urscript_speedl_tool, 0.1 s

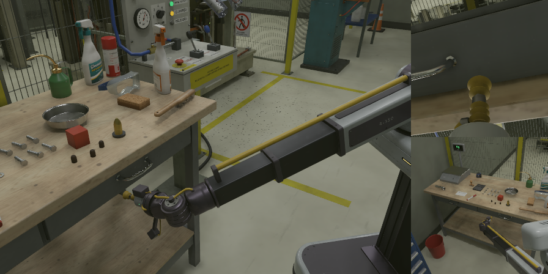R -233 642 799, -81 19 56, -57 0 -82, 40. Camera 1448, 0 49 87, 100 0 0

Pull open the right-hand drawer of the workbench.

speedl(in_tool([0.015, -0.002, 0.180, 0.00, -0.48, 0.01]), a=5)
rq_move(0)
